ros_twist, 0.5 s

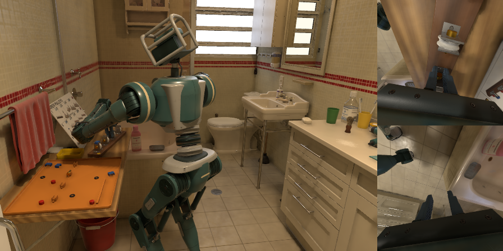R 400 -255 143, -2 -20 -98, 100 -9 0, 36. L 498 90 51, 12 -17 -98, 81 59 0, 15. Base. Camera -860 873 590, 64 -70 -30, -74 -68 2

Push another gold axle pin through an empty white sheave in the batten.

right_twist: {linear: {x: 0.000, y: 0.000, z: 0.000}, angular: {x: 0.00, y: 0.00, z: 0.00}}
right_gripper: {position: 0.036}
left_twist: {linear: {x: 0.004, y: -0.008, z: 0.001}, angular: {x: 0.00, y: 0.00, z: 0.00}}
left_gripper: {position: 0.009}
cmd_vel: {linear: {x: 0.000, y: 0.000}, angular: {z: 0.000}}
